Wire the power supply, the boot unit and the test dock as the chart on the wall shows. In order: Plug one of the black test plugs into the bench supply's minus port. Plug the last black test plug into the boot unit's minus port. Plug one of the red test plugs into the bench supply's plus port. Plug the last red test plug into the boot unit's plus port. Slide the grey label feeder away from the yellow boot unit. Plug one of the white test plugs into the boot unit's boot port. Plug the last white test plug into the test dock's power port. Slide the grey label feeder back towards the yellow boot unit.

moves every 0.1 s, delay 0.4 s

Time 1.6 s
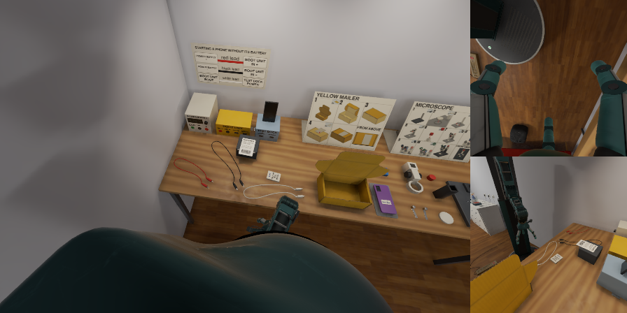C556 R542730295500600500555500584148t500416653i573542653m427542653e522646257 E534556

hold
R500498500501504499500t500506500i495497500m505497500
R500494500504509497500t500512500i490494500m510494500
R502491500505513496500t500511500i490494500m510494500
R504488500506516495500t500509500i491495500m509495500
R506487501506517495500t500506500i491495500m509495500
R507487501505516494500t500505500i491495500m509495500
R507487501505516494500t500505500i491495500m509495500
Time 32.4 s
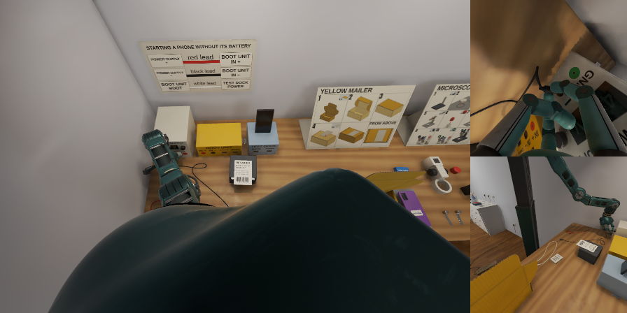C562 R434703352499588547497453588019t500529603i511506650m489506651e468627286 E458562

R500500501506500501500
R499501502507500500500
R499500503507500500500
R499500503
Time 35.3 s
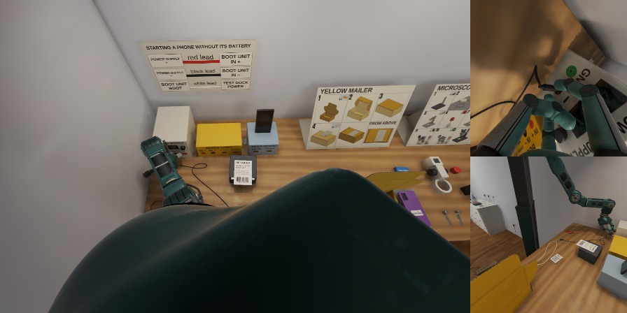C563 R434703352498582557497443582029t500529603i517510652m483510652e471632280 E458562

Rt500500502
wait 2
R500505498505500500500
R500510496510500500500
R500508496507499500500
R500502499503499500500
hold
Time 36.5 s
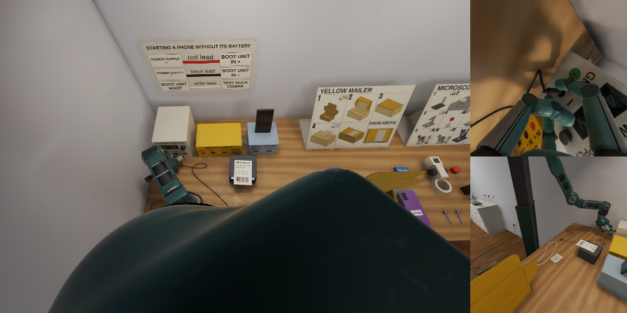C562 R434705351498576564497436576032t500529607i519511652m481511653e472635275 E458562

Ri487493493m514492492
Ri486492492m514492492
hold
hold
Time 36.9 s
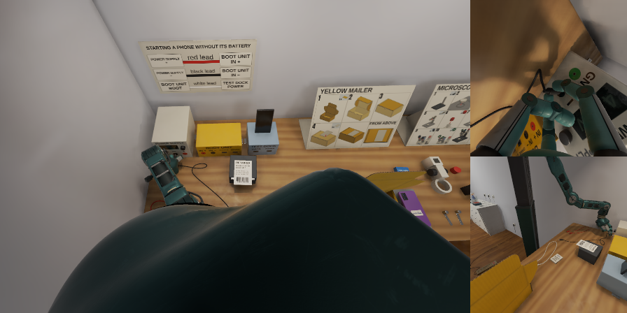C563 R434705351498577564497436576023t500529607i513507652m487508653e472635275 E458562

hold
Rt500500497m514492492
hold
hold
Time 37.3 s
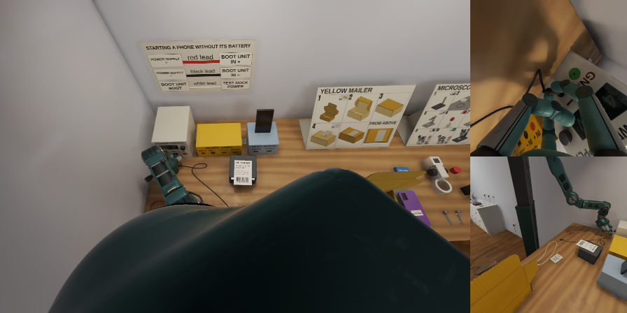C563 R434705351498577564497436576021t500529607i512507652m488507652e472635275 E458562

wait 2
R500499500
R500499501
R500499503
R500499505
R500499506
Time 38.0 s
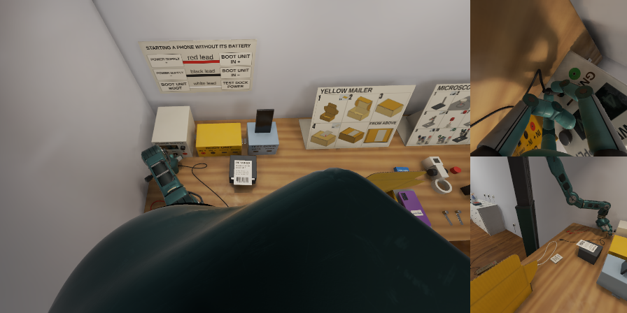C563 R434705351498577564497436576021t500529604i512507652m488507652e472635275 E458562

R500499507
R500499507
R499499509t500499499
R499499510
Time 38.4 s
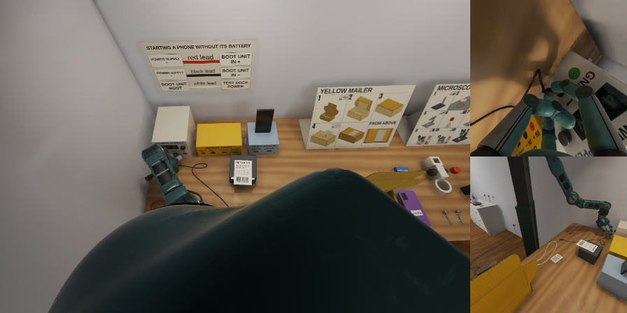C562 R434705352498577564496436577021t500529604i511507652m488507652e472634276 E458562

R499498511
R499498511t500501501
hold
R499499508t500501502
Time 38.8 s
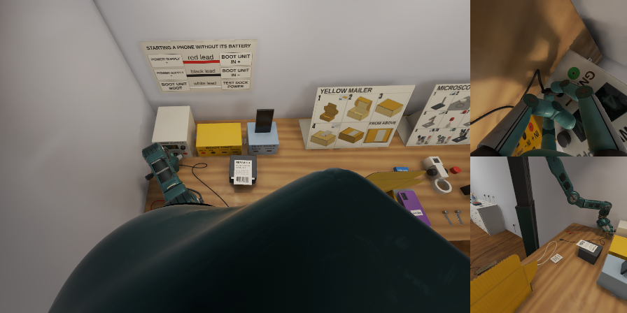C562 R434705353498577564496436577020t500529603i511506651m488507652e471634278 E458562

hold
hold
hold
hold
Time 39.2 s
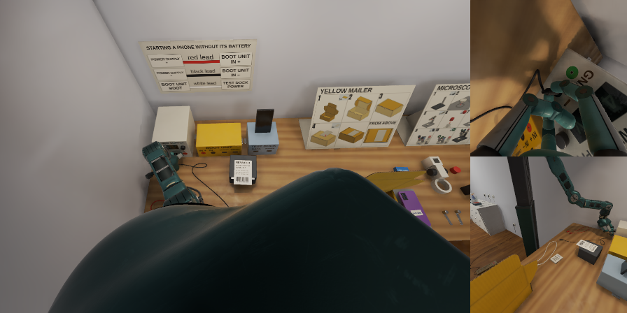C562 R434705354498577564496436577020t500529604i511506651m488507652e471633279 E458562

R500499502
R500499498
R500500498
R500500498
hold
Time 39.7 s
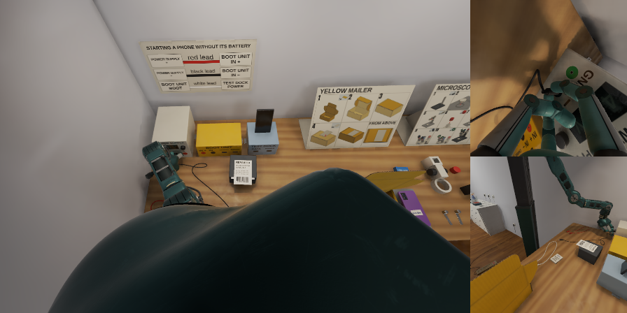C562 R434705355498577564496436577021t500529605i511506651m488507652e471633279 E458562

hold
hold
Rt500500501i505503500m496502499
Rt500499498i506504499m494504499
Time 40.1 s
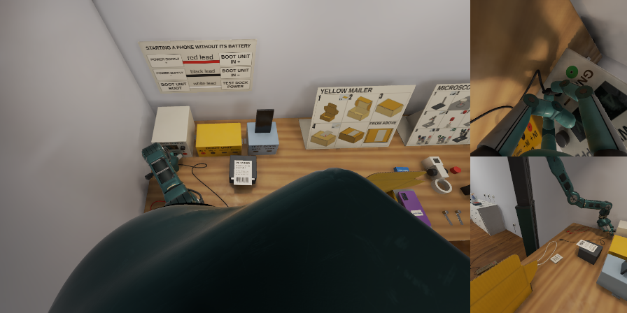C563 R434705353498577564497436576021t500529605i511507651m488507652e472634277 E458562

Ri506504499m494504499
Ri507504500m492504500
Ri503502501m496502501
Rm499500501
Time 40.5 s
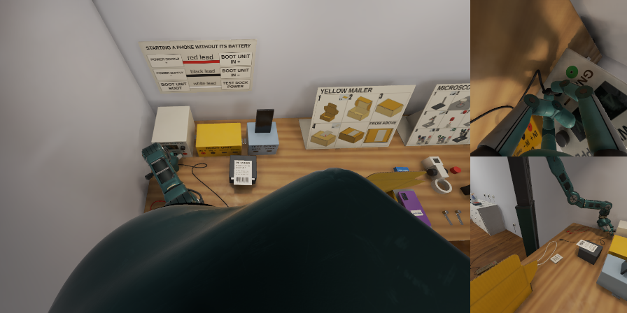C563 R434705353498577564497436576022t500529605i512507652m487507652e471634277 E458562

Rt500500501i499500501
Rm502499501
R500500500t500501502
Rt500501502
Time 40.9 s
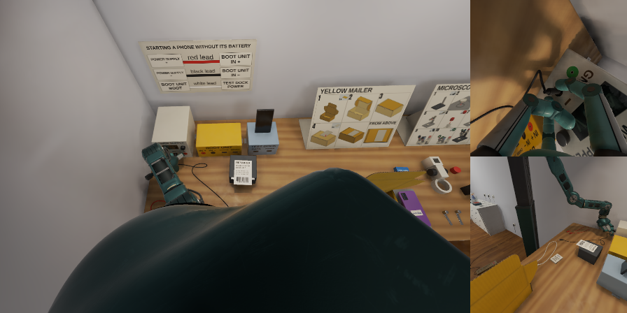C562 R434705353498577564497436577033t500528603i519511651m480512651e472634277 E458562

Rt500501502
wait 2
R502497497
R506493492
R511491488
R515491485500502500500
R516492483500507500500
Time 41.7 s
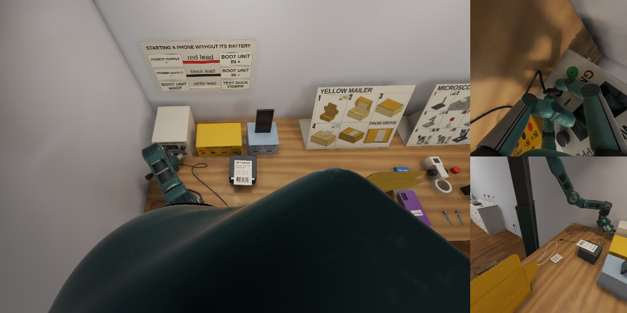C563 R434705353498577564497436576032t500530606i519511652m481511653e472634277 E458562

R516494482500512500500
R515495481500516500500
R515496482499518500500
R516497482499519500500
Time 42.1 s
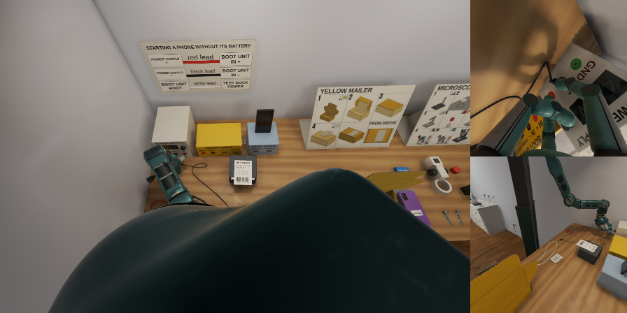C563 R438701348498577564497436577032t500530606i519511652m481511653e476638271 E458562

R516497483500519500500
R516497483500519500500
R516497484499519500500
R516498484499519500500
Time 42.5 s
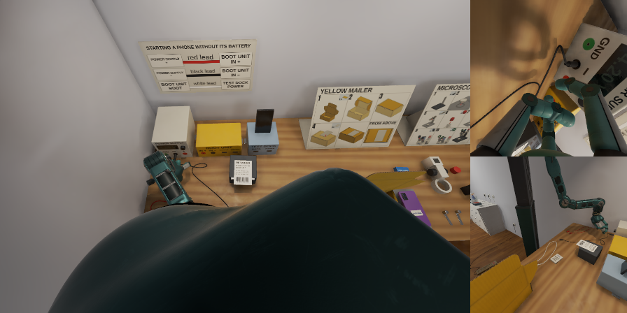C563 R446699340512577562515436576032t500530606i519511652m481511653e480641264 E458562

R517497484500519500500
R517498483500518500500
R517499483499518500500
R517499484499519500500
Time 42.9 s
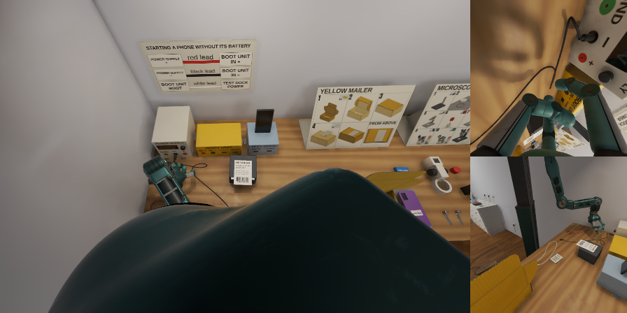C562 R453698332529578556536437569032t500530606i519511652m481511653e483643260 E458562

R518499484500519500500
R517499484500519500500
R516499483500519500500
R517500483500518501500
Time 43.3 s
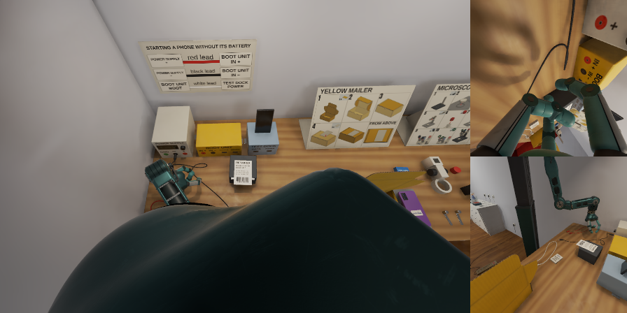C562 R461697324544578545554438556032t500530606i519511652m481511653e485644256 E458562

R517500483500518501500
R517500483499519500500
R517500484499519500500
R518500484500518500500
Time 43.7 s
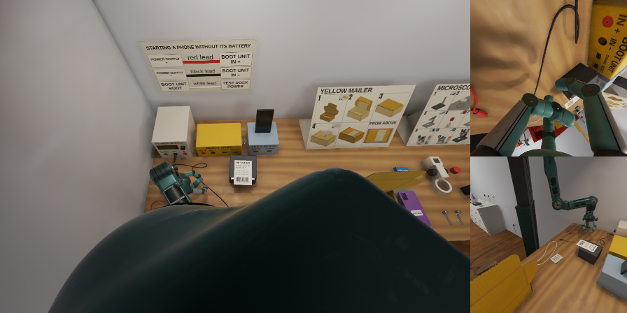C563 R469696317554578530569438538032t500530606i519511652m481511653e488645253 E458562

R517500484500518500500
R517500483500519500500
R517500483500519500500
R518500483500519500500
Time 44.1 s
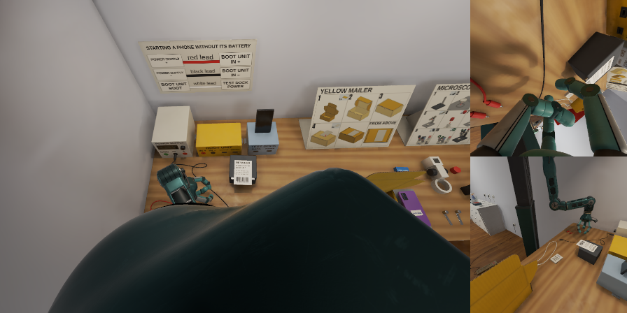C563 R477696309560579513577439518032t500530606i519511652m481511653e491645249 E458562

R518501484500518500500
R518502484500518500500
R518501484501519500500
R518501484501519500500
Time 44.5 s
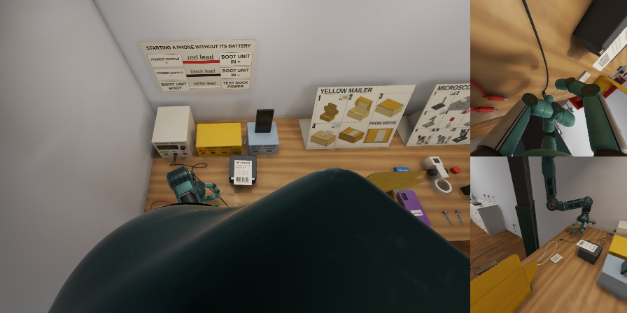C563 R485696301560580496579440495032t500530606i519511652m481511653e495646244 E458562

R518502484500518500500
R518502484500518500500
R518503484500518500500
R516504485500518500500
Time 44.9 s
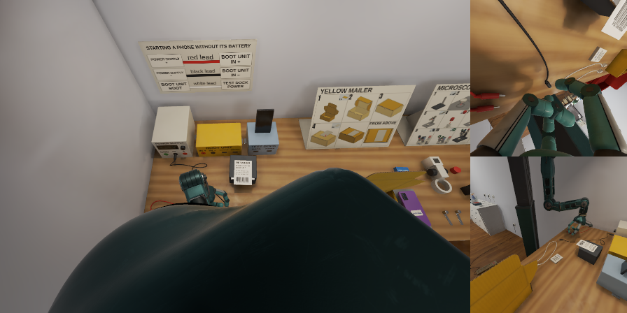C563 R493697293556580479575440472032t500530606i519511652m481511653e497646239 E458562

R514504487500518500500
R510504492501515500500
R506503495501510500500
R503502498500505500500
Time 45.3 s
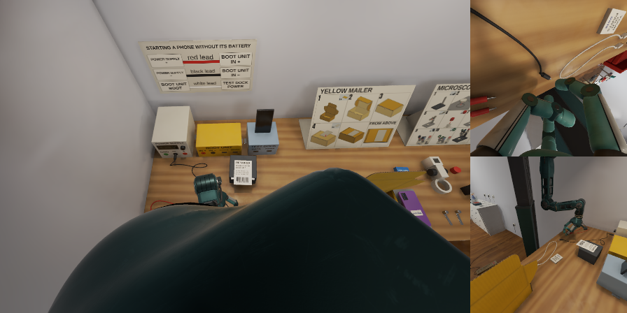C563 R500698286547581464565441452032t500530606i519511652m481511653e498646233 E458562

hold
R500500500
hold
R500501500
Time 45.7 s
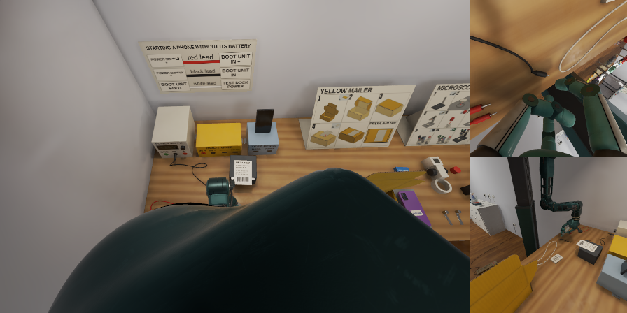C563 R505700281537581455553442438032t500530606i519511652m481511653e497645230 E458562

R500504500
R500508499
R500514498
R500518498501500500500
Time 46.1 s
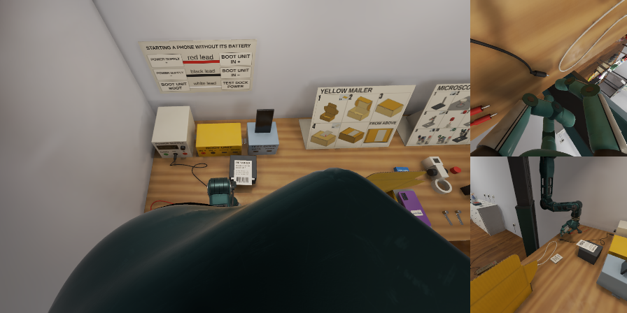C563 R505700281537581455552441438032t500530606i519511652m481511653e497645230 E458562

R501518499
R501517500501499501500
R500514500
R500510500
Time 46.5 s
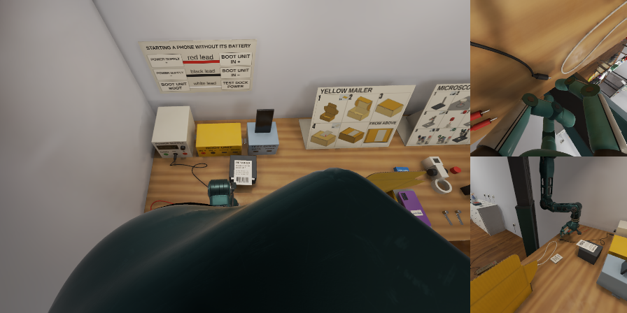C563 R505703281537581454552441438032t500530606i519511652m481511653e497645230 E458562

R500506500
R500504500
hold
hold
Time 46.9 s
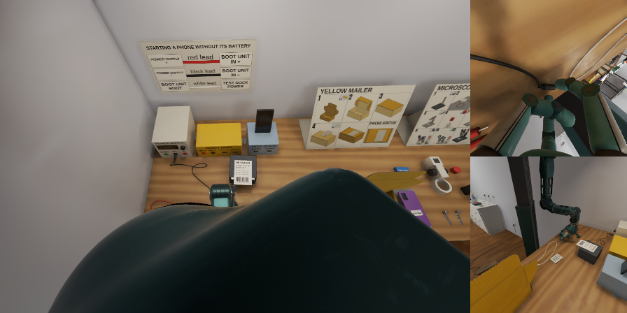C563 R505711280537582455553442438032t500530606i519511652m481511653e497645230 E458562

hold
Ri493496501
Ri486492493
R500501500i491495496m507496501
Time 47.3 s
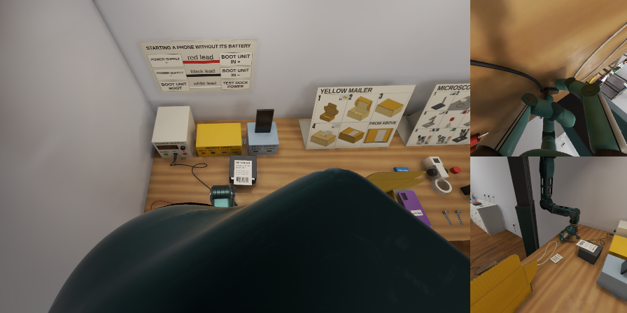C562 R505713280537582456553442438032t500530606i519511652m481511653e497645230 E458562

Ri502501500m514492493
Ri496498501m500500499
R500502500501500500500i487493491m498501499
Ri487492492m502499502
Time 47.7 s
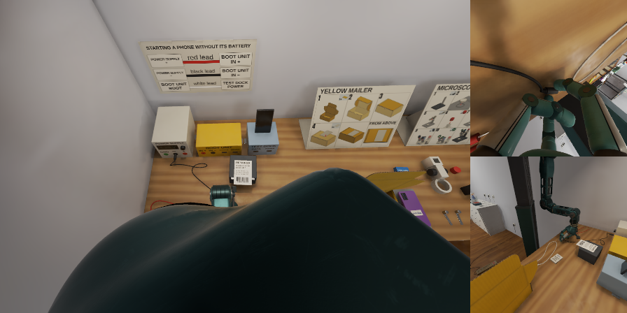C562 R505713281537582456553442437027t500530606i512507650m481511653e497645230 E458562

Ri502501502m513492492
R500501500i489494493m514492493
Ri487492490
Ri484491487m509495495
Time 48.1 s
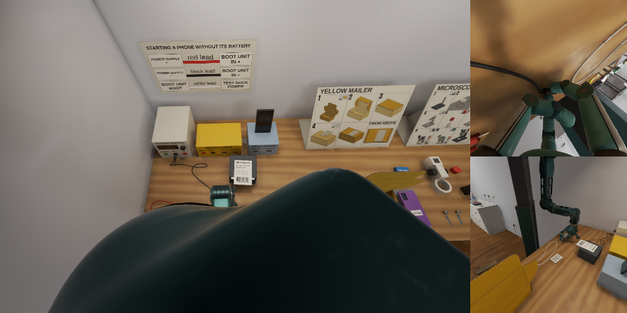C562 R505713280537582456553443437022t500530606i507504647m483510652e497645230 E458562

Rt500499497
Ri485491488m510495495
R499498500
R499494500m510495495
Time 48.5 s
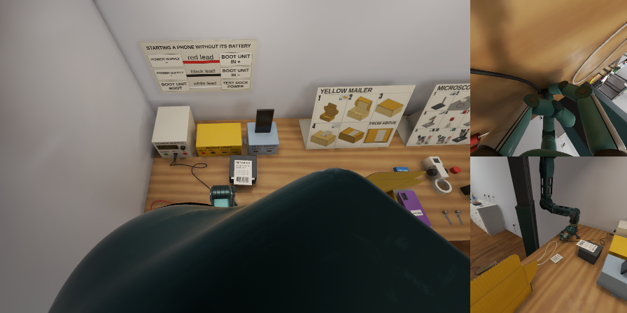C562 R505713281537582456553443437020t500530606i508504648m485508651e497645230 E458562

R500488500m511495495
R501484500500499500500t500500501i486491489m511495496
R500485500499494499500
R498487501498488499500
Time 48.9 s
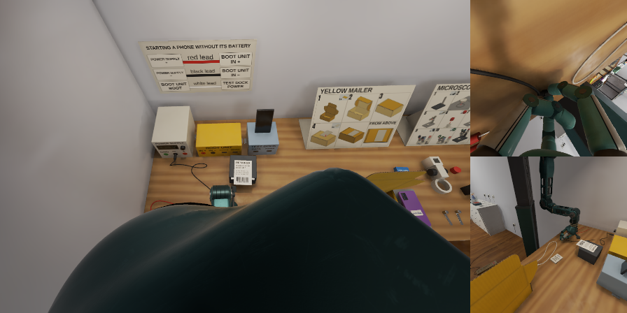C563 R505712280537582456553443437020t500529603i507504647m484509651e497645230 E458562

R496487505498484498500
R495486508498482497500t500501501
R500501500500501500500t500500499
Rt500500498
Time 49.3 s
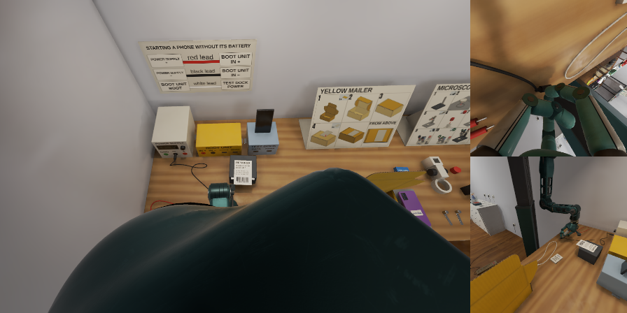C563 R505706281540581458556442441013t500529604i498499641m488507650e497645229 E458562

hold
R500499500
Rt500500501
Ri504502505m499501503
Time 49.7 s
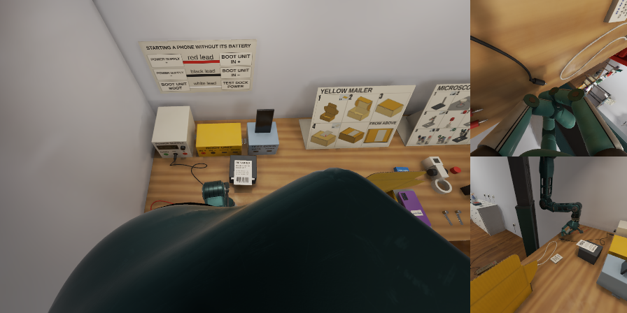C563 R505704281545580461561441447016t500529604i492495636m491505649e499645229 E458562

Rt500500502i512507510m493504504
Rt500500502i512507510
Rt500500502i513507509
Ri513508508m498501500
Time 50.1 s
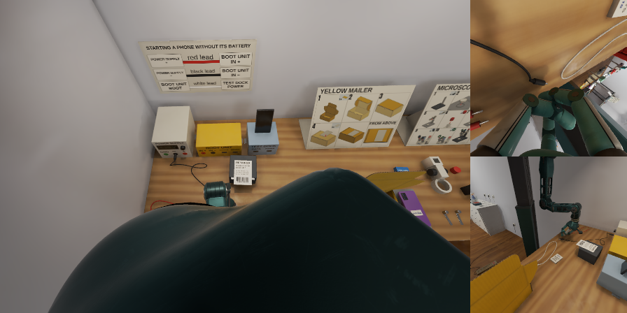C563 R505704281544581461560441447016t500529603i492495636m492505649e498645229 E458562

Rt500500498i512507507
Rt500500497
hold
hold
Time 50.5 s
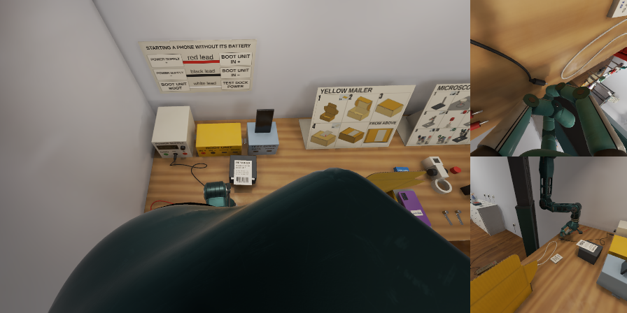C563 R505704281544581461560441447018t500529606i505503647m485509653e498645229 E458562

hold
R496508498501504501500t500500501
R493516497502508502500t500500502
R495518497502509502500t500500502
R499515499502507502500t500500502
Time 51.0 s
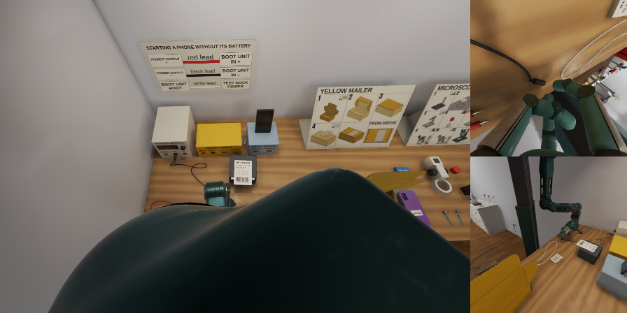C563 R505704281544581461560441447026t500529603i515508653m485509653e498645229 E458562

R500510500502504502500t500500502
R500506500
R500503500500500500500
hold
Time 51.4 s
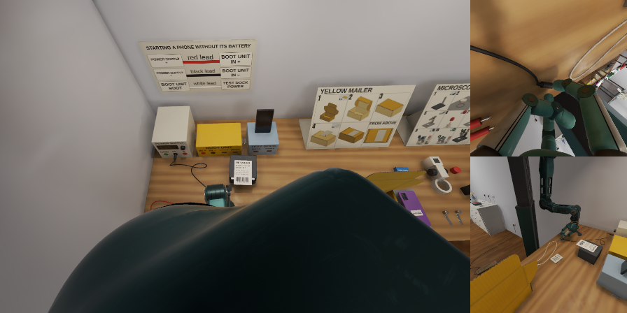C563 R503709280539582459556443440026t500529605i515509653m485509653e498645229 E458562

Ri501501500
Ri502501500
Rm507496500
Ri490494496m499500500
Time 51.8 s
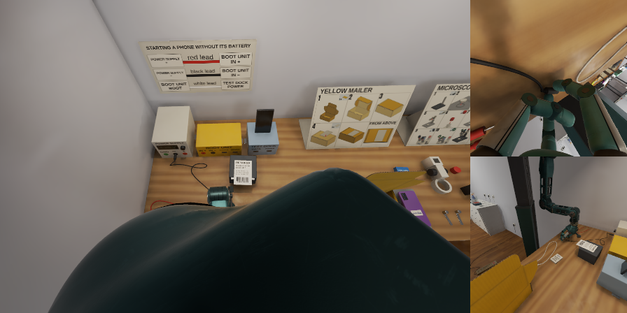C562 R503712281536583458555445437026t500529607i515509652m485509653e498645228 E458562

Ri486492493
Ri486492492m499501499
Ri487492491m513492493
Ri487493491m515491492
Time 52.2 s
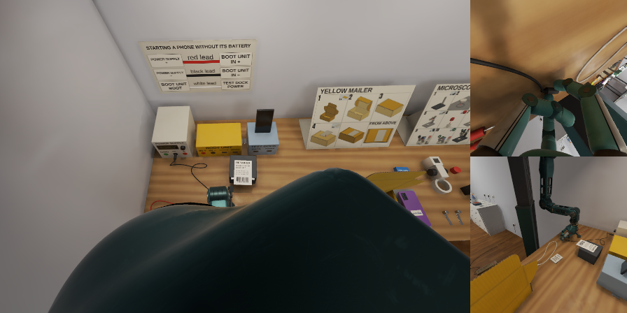C563 R503712280536583458555445437027t500529607i516509652m485509653e498645229 E458562

Ri488493491
Rt500500498
Rt500500497
Ri487493490
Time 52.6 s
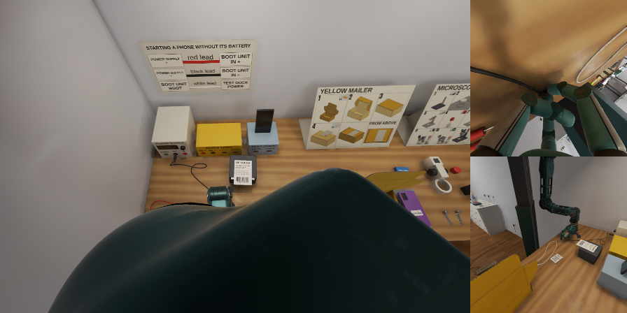C563 R503712280536583458555445437021t500529607i506503647m483510653e498645228 E458562

hold
hold
Rt500500501i493496500m513493494
hold
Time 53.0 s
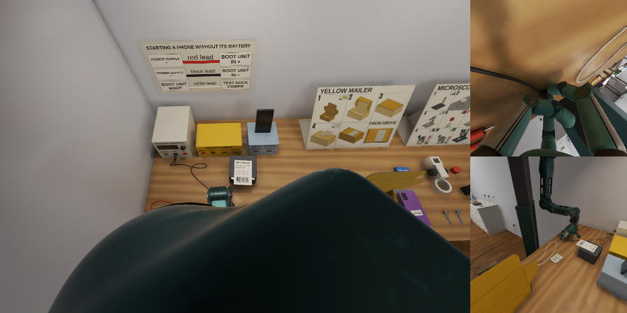C563 R503712280536583458555445437020t500529604i506503648m484509653e498645228 E458562

Rt500500502
Rt500500502i493496499
Rt500500501i491495496
Rt500500498i489494494
Rt500499497i488493492
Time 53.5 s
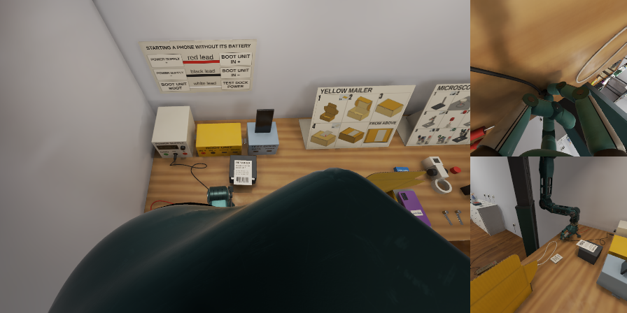C562 R503712281536583458555445437019t500529604i505503650m484509653e498645229 E458562

Ri489494492
hold
Ri490494493
Rt500501501i490494493
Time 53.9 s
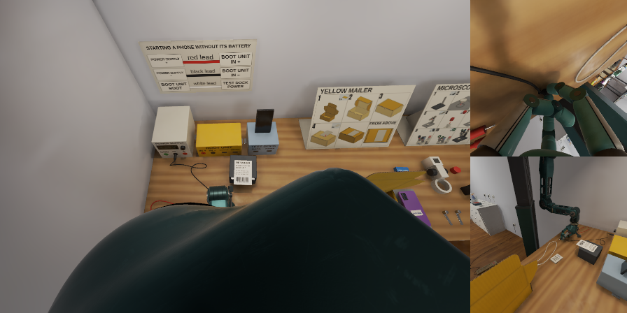C562 R503712281536583458555445437019t500529605i504502651m484509653e498645229 E458562

hold
Rt500501502i501500498m508496499
Ri506504500m508495499
Ri507504500m508495499
Rt500499498i508505501m510494497
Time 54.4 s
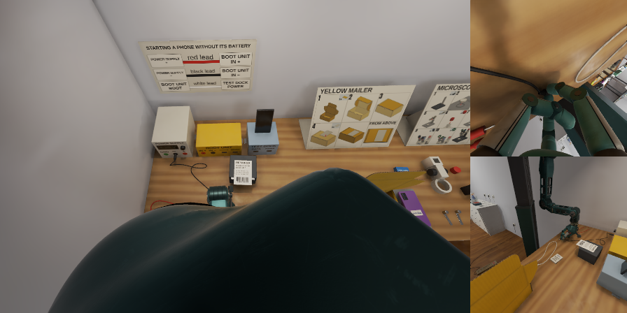C562 R503712281537583458555445437018t500529604i504503651m484509653e498645229 E458562

Ri510505503m511494496
Ri506503503m511493494
Ri499499501m509495494
Ri495497500m504498496
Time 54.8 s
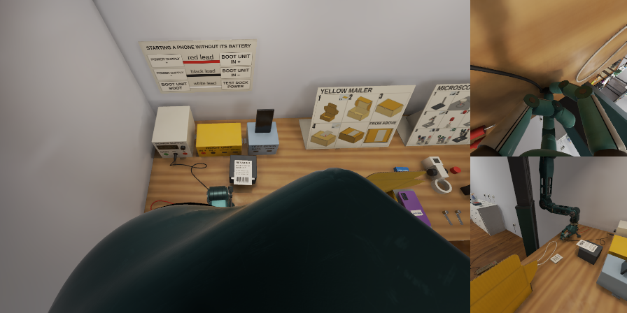C562 R503712280536583458555444437022t500529605i510506650m486508654e498645229 E458562

Rt500500501i492495499m498501499
Ri491495499m492505502
Rt500501502i490494497m489506504
Rt500501502i488493495m486508506
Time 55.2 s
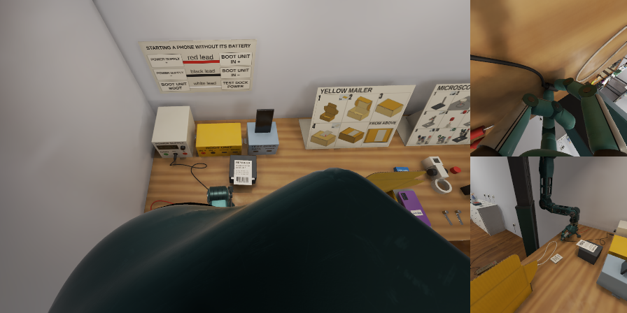C562 R503712280536583458555444438020t500528603i517510653m494503650e498645229 E458562

Rt500501501i487492493m496502503
Rt500500498i489494494m503498500
Rt500499497i495497495m507496498
Rt500499498i502501499m511494496
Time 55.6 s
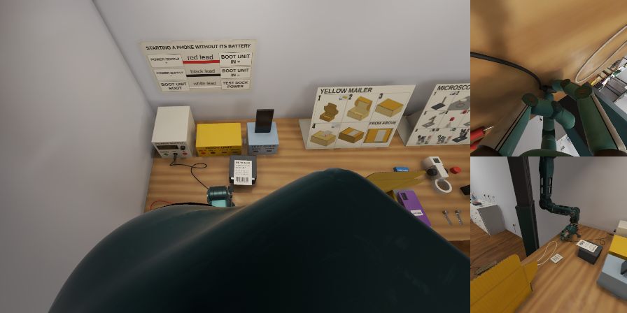C562 R503712281537583458555444437024t500529605i513507654m485509652e498645229 E458562

Ri508505501m512493495
Ri510506503
Rt500500501i513508505m509495496
Ri509505504
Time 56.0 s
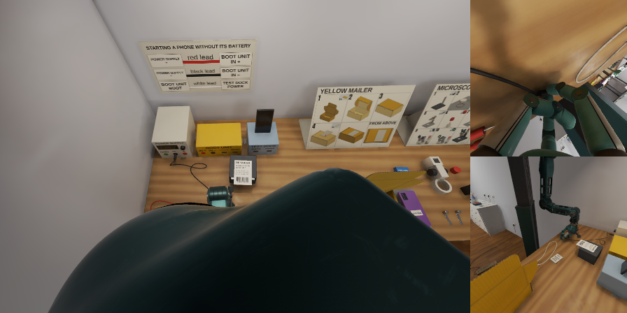C562 R503712281537583458555445437020t500529603i505503649m482510655e498645229 E458562

Rt500501502i501501503
Rt500501502i495497500
Rt500501502i493496498
Ri491495497
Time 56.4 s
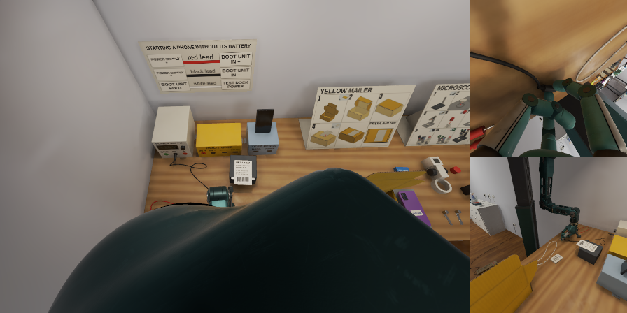C562 R503712280536583458555444438023t500529604i517510653m490506651e498645229 E458562

R500500500i490494495
R500498500i491495496
R500498503i493496497m503498499
R499499507500501500500t500500499i496498499m504498498
